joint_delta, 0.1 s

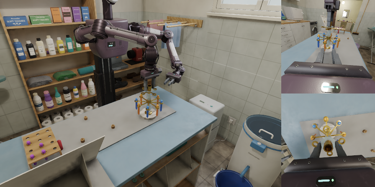R joints 107 2 -119 59 -74 29 149, 592 -35 1035, 0 0 -100, -4 -100 0, 46. L joints 71 62 -114 83 21 52 -110, 536 190 976, 25 -95 -16, -97 -25 0, 25. Torso joints 790. Base. Camera 1290 -660 1521, -68 54 -49, 62 79 1

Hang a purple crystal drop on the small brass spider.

R507499502499493505497500 B500500500
